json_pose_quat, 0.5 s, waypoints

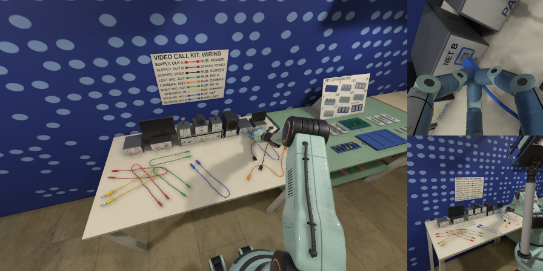R 675 -331 44, 82 1 -57, -57 1 -82, 1, tips 0 -10 147, 8 3 143, -7 3 143. Base. Head -14 44. Camera 52 190 731, 70 -17 -69, -24 -97 0
{"arm": {"position": [0.675, -0.331, 0.044], "rotation": [0.334, -0.626, 0.626, -0.323], "gripper": 0.001, "thumb": [0.000, -0.010, 0.147], "index": [0.008, 0.003, 0.143], "middle": [-0.007, 0.003, 0.143]}, "base": [0.000, 0.000, 0.000], "head": [-0.244, 0.767]}

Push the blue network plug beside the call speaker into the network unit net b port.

{"arm": {"position": [0.684, -0.331, 0.042], "rotation": [0.390, -0.593, 0.593, -0.380], "gripper": 0.000, "thumb": [0.000, -0.009, 0.147], "index": [0.000, 0.000, 0.139], "middle": [0.000, 0.000, 0.139]}}
